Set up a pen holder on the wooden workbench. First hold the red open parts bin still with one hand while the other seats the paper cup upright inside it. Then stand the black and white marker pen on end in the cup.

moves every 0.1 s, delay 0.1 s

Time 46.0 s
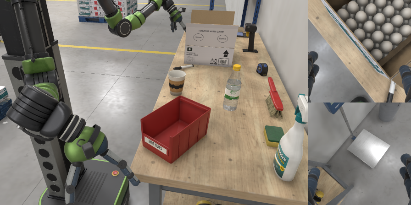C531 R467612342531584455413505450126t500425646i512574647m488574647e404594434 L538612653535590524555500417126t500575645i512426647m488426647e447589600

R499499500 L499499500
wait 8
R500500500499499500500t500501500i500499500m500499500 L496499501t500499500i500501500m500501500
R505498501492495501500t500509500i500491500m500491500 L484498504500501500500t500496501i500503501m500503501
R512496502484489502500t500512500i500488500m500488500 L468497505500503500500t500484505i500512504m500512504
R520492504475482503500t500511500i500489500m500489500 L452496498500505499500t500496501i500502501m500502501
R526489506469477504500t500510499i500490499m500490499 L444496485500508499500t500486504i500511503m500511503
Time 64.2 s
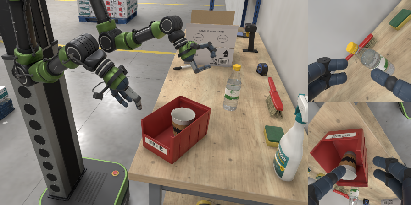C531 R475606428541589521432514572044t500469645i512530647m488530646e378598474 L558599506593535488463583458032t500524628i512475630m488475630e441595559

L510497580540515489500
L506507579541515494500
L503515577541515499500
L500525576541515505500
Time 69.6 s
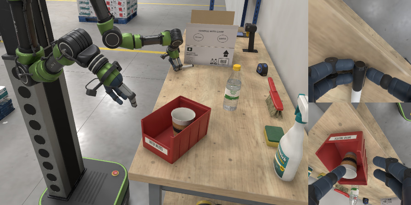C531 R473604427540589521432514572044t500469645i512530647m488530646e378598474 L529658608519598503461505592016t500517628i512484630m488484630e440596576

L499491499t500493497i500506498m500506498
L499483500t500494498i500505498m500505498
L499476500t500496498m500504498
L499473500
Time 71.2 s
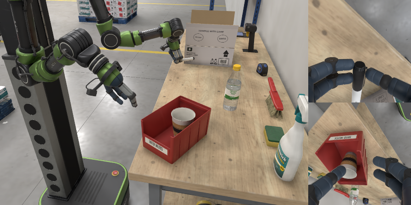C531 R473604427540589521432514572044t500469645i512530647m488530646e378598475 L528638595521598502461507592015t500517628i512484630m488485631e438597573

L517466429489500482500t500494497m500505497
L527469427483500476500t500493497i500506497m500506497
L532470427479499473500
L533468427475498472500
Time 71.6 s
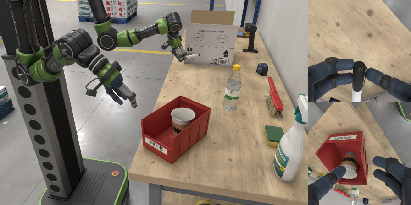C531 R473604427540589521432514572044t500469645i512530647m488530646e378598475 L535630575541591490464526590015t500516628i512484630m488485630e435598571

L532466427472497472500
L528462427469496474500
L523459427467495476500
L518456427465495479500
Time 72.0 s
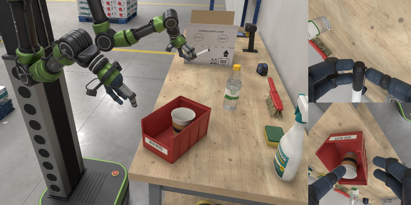C531 R473604427540589521432514572044t500469645i512530647m488530646e378598475 L545618552564570468473560575015t500516628i512484630m488485630e433598569

L514455426463495482500
L510455424461494487500
L506457423459494491500
L502460421457494497500
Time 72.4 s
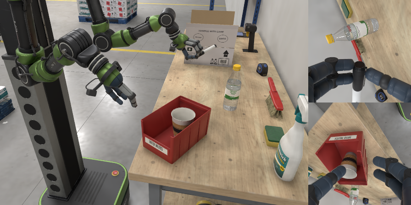C531 R473604427540589521432514572044t500469645i512530647m488530646e378598475 L549603525577539449481590540015t500516628i512484630m488485630e432598568

L498464420456495502500
L495470418456495509500
L491476416456496514500
L488484415458496521500
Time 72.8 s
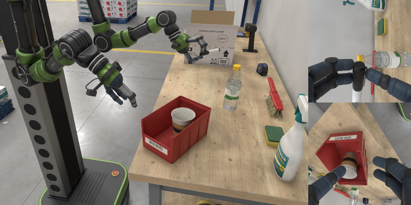C531 R473604427540589521432514572044t500469645i512530647m488530646e378598475 L548594503578521441474597501015t500516628i512484630m488485630e434597565

L484489415461497525500
L479495415464498530500
L475499416467499533500
L471504418471500536500
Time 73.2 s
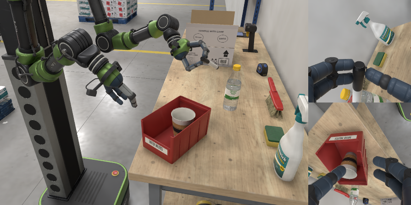C531 R473604427540589521432514572044t500469645i512530647m488530646e378598475 L543592476575518436450578464014t500516628i512484630m488485630e439596559

L467506421474501538500
L465507427478502537500
L464506435482502535500
L466505445486502531500
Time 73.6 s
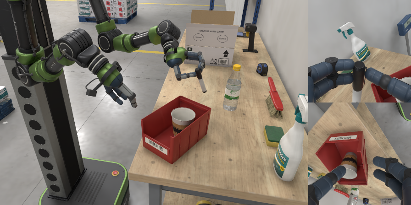C531 R473604427540589521432514572044t500469645i512530647m488530646e378598475 L531595450564530429424539448014t500516628i512484630m488485630e443593551

L469504454489502527500
L474503465492501522500
L479502473494501517500t500495498m500505498
L486501483496501511500t500496498i500505498m500504498
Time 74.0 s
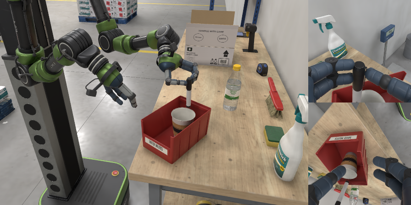C531 R473604427540589521432514572044t500469645i512530647m488530646e378598475 L524596440555537426417517447014t500516628i512484630m488485630e444591546

hold
hold
L498499500
hold
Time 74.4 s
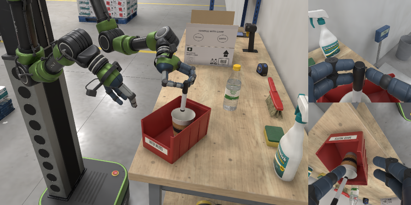C531 R473604427540589521432514572044t500469645i512530647m488530646e378598475 L522596437553539425416512447015t500517628i512484630m488485630e445591546

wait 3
L499499502
hold
hold
L499511502
L498525502
L498541501499500500500
L498550501
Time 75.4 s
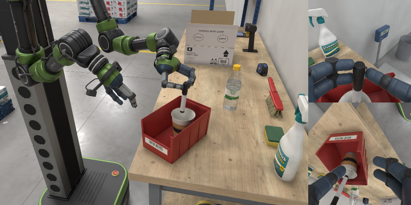C531 R473604427540589521432514572044t500469645i512530647m488530646e378598475 L522602437553539424416511447015t500517628i512484630m488485630e444592546

L498553501499499500500
L498551502499499500500
L498545502
L498538501
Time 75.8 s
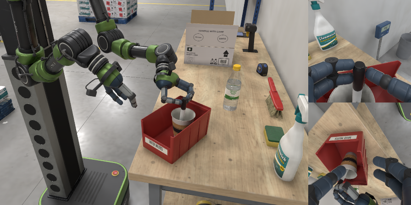C531 R473604427540589521432514572044t500469645i512530647m488530646e378598475 L522616437553538424416511446015t500517628i512484630m488485630e442592547

L499530501
L499522501
L499513501
hold
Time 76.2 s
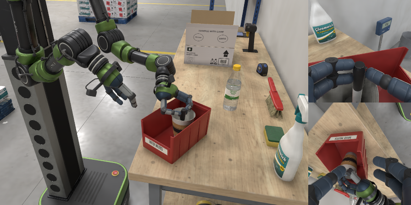C531 R473604427540589521432514572044t500469645i512530647m488530646e378598475 L521626437553538424416511446015t500517628i512484630m488485630e443592547

hold
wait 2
Lt500498499i500502499m500502499
Lt500501500i500501500m500501500
Lt500501500i500498500m500498500
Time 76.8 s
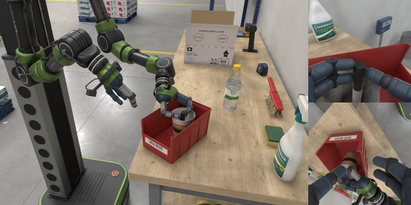C531 R473604427540589521432514572044t500469645i512530647m488530646e378598475 L521627437553538424416511446016t500518629i512484630m488485630e443592547

Lt500502500i500497500m500497500
Lt500503500i500496500m500496500
Lt500506500i500494500m500493500
hold
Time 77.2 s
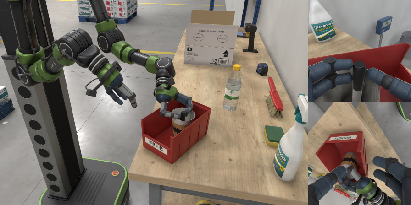C531 R473604427540589521432514572044t500469645i512530647m488530646e378598475 L521627437553538424416511446021t500520629i512481631m488482631e443592547

hold
hold
hold
L498494502t500500501
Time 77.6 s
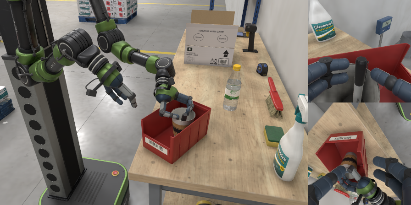C531 R473604427540589521432514572044t500469645i512530647m488530646e378598475 L521627437553538424416511446030t500524629i512477631m488477631e443592547

L497485504
L494473508
R499499501 L491462512
L487454518
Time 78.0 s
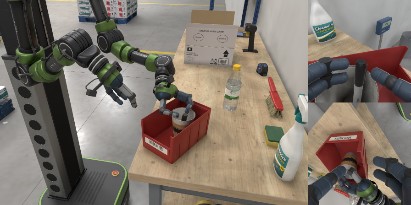C531 R473604427540589521432514572044t500469645i512530647m488530646e378598475 L521622438553538424416511446031t500524630i512477631m488476631e441593549

L483449523
L481449527499500500500
L481452527
L483459524
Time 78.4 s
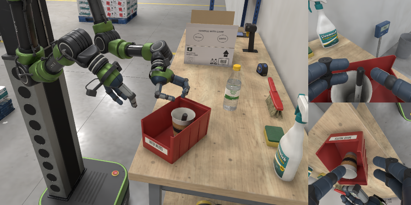C531 R473604427540589521432514572044t500469645i512530647m488530646e379598475 L516607445553538424416510446031t500524630i512477631m488476631e436596554

L486465521
L489474515500500500500
L493484510
L496492505
